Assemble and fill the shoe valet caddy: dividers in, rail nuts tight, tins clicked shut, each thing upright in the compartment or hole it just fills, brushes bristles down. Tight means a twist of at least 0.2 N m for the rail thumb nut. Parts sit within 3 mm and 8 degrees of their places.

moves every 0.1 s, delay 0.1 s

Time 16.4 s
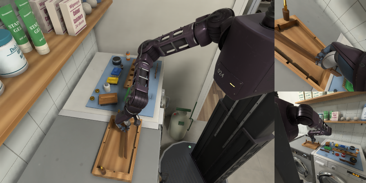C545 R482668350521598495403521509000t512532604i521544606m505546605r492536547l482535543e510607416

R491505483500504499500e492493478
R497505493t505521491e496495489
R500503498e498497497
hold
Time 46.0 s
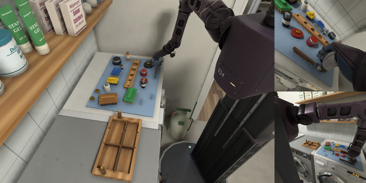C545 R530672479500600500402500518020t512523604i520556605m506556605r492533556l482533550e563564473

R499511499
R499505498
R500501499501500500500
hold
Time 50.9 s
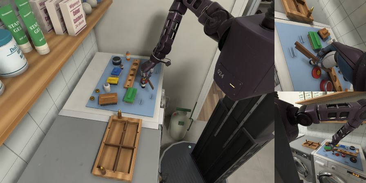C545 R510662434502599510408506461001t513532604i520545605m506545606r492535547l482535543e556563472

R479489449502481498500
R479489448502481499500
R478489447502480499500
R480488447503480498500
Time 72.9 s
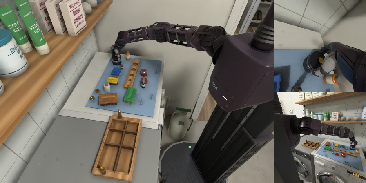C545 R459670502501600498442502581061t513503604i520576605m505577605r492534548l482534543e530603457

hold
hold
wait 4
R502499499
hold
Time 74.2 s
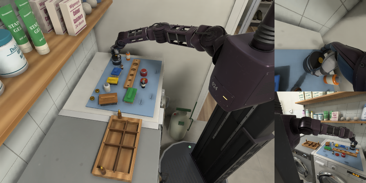C545 R458671502501600499441501581060t513504605i520576605m505577605r492535548l482535543e530604457

R502508499t503540491i498479498r500501499
R502508499t503539492l500500499
R502508499t503537492i498481499m499481497
R502506499t502535493i498482499m499482497
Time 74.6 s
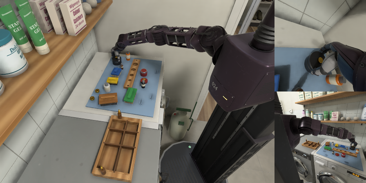C545 R459674502501600499441501581060t513504605i521575605m506577605r492536547l481535543e528606455

R502506499t501527497i498487500m500487499
R502506499t501525497
Rt501524498i498488500m500488499
R502505499
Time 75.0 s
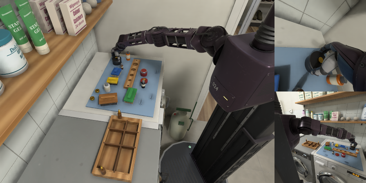C545 R459675502500600499441501581060t513504605i520576605m505577605r492536547l481535542e527607454

Rt501525497
Rt501529497i498486500m500486499
Rt502533494i498483499m500484498
R502504499t501531495i498484499m500485498
R501499498t501529497i499486500m500486499
R501493498t501527497i499487500m500487499
R502490498t501526497i499488500m500488499
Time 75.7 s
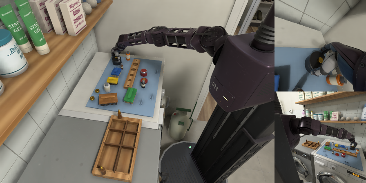C545 R458675502500600499441501581060t513503605i520575605m505577605r492536547l481535542e528607454

R502488497t501525498
R503489497t501524498m500488499
R502493498i498488500
R502496499t501523498i498489500m500489499
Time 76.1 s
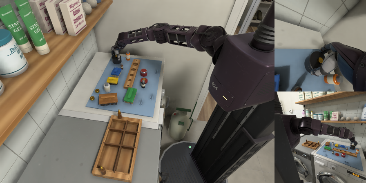C545 R459671502501600499441501581061t513503605i520575605m505577605r492536547l481535542e530604457

hold
hold
hold
hold
R501487496
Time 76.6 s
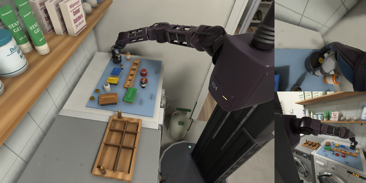C545 R459671502501600499442501581061t513503604i520576605m505577605r492536547l481535542e530604457

R500476491500499500500
R502470480500497500500
R504472466500495500500
R506480453500493500500
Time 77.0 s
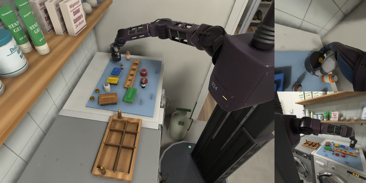C545 R459663498501600499440501580061t513503604i520576605m505577605r492536547l481535542e534598461

R506487445499492500500
R505491441499492500500
R504492440500492499500
R503492439500491499500
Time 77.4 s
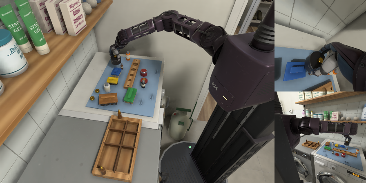C545 R461657478500600499432501573061t513503604i520576605m505577605r492536547l481535542e541592466

R503491440499491500500
R504492440499491500500t500522498i499489500
R505493442500491500500
R506494440500491499500
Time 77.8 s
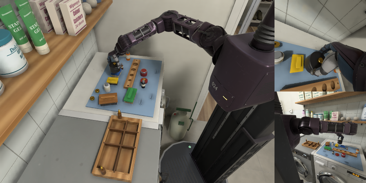C545 R462654454501600500424501565061t513503604i520576605m505577605r492536547l481535542e540592465

R506493440500492499500e484509490
R506493446500492500500
R505493452499493500500e485505490
R505494455499494500500e480493488
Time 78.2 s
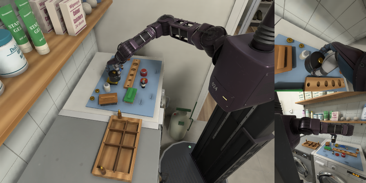C545 R464651430501600501417500555061t512503604i520576605m505577605r492536547l481535542e534596462

R504495454500493500500e474483484
R504495452500493500500e471476481
R505494448500493499500e468475475
R507491445500492500500e467473470
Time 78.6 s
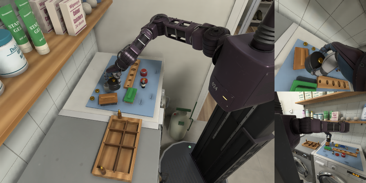C545 R465650412501600500412500547061t512503604i520576605m505577605r492536547l481535542e524591455

R507491444500492500500
R506492442500491500500
R505493442500491499500e471475456
R505492445500492500500e474468451
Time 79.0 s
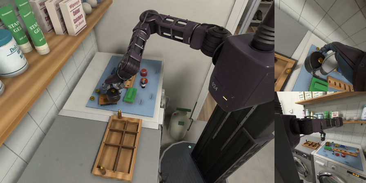C545 R468647389501600500407500536061t512503604i520576605m505577605r492536547l481535542e510583441

R505492445500492500500e479467449
R506493443500491500500e483470443
R505502445500492500500e486485444
R504514448500493500500e488504449
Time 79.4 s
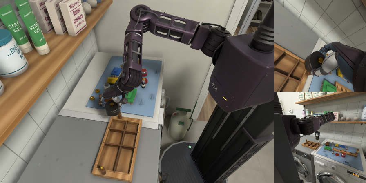C545 R469645369501600501404501526061t512503604i520576605m505577605r492536547l481535542e501570419

R504530461500494500500e491519462
R503542476500496500500e493530471
R503541490e496529484
R503531497e498523490
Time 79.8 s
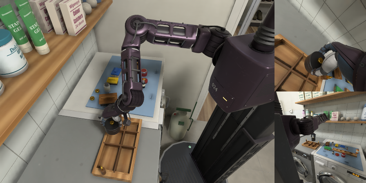C545 R470655349501600502401501517061t512503604i520576605m505577605r492536547l481535542e496575402

R503520499
R502509499
R502504499
hold
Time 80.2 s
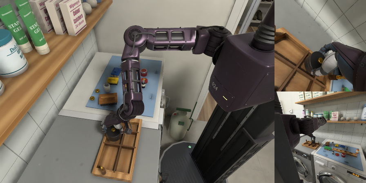C545 R470665348501600501401501516061t512503604i520576605m505577605r492536547l481535542e496582399

hold
hold
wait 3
R501504499502499501500
R501510499503499502500
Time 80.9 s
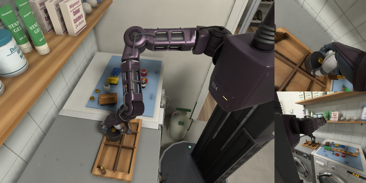C545 R470666348501600501401500516061t512503604i520576605m505577605r492536547l481535542e496582399

R501515499
R501516500501500501500
R501514500
R502511499
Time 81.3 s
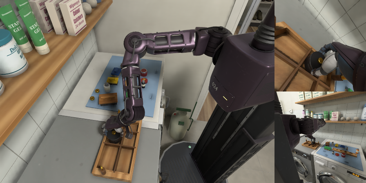C545 R470672348499600504401498516061t512503604i520576605m505577605r492536547l481535542e496587397

hold
R502501499
hold
Rt502522498
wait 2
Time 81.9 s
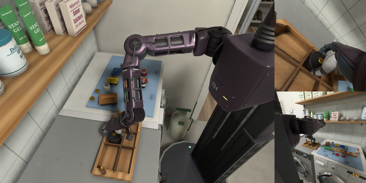C545 R470674348499600504401498516062t512503604i520576605m505577605r492536547l481535542e496589396

R501500499t501511500i499494500m500494500
R501499499t499500500i500499500m500499500
Rt500498500i500502500m500502500
R500496500t500496500i500504500m500504500
R500484500t500490500i500510500m500511500r500500501l500500501e499486501
R502470501500499500500t500490499i500508500m500508500r500497503l501498504
R506460509500497500500t500495500m500503500r500498505l500499503
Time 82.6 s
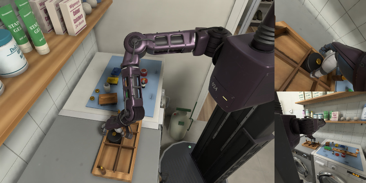C545 R470672348499600504401498515073t512497604i520582606m505582606r492536547l481535543e496587397

R509458521500495500500r500499503l501499505
R513468536500493500500t501502501m500499500r500500502e507472543
R517483546500491499500r500501503l501499503
R521497550500489499500
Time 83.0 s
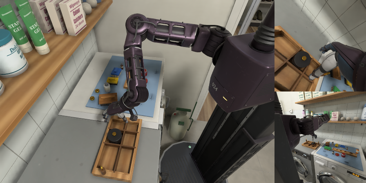C545 R474656359498600503400498507081t513492604i520586605m505586605r492534552l482533548e497575409

R522505550500489499500r500500503l500500501e523512567
R521508549500489499500l500500501e532524571
R519508549500489499500e541527570
R518508549499489500500
